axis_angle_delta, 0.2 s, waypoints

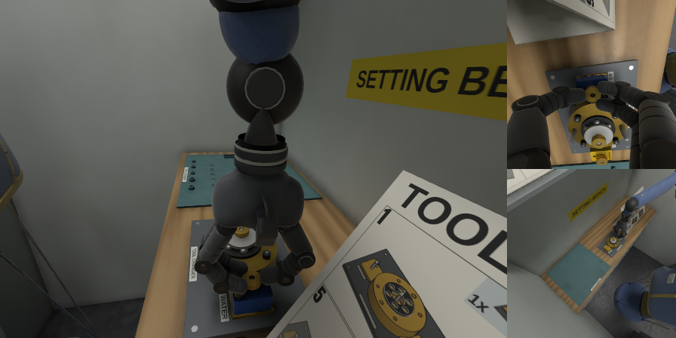R 531 -443 57, 0 0 -100, -87 50 0, 16, tips 0 -20 158, 15 18 160, -15 18 160. Camera 394 -649 328, 49 79 -37, 86 -51 5

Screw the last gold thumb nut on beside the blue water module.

position: 0.0 0.0 0.0; rotation: 0.00 0.00 -1.00 23.6; gripper: 0.1; thumb: 0.0 0.4 -0.2; index: 0.0 -0.3 -0.1; middle: 0.0 -0.4 -0.2
